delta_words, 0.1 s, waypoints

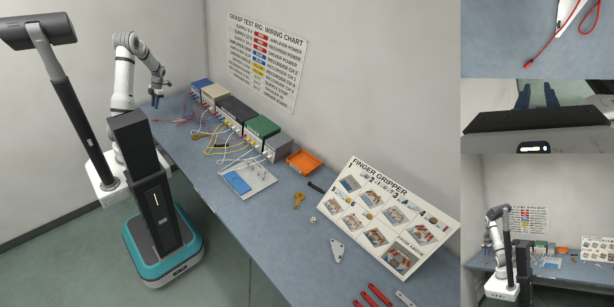R -482 886 1402, -24 94 -24, 69 -1 -72, 28. Base. Camera 1015, 0 68 73, 100 -1 0

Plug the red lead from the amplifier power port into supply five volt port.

R left 5 down 10 away 2 cw 14 B500500500
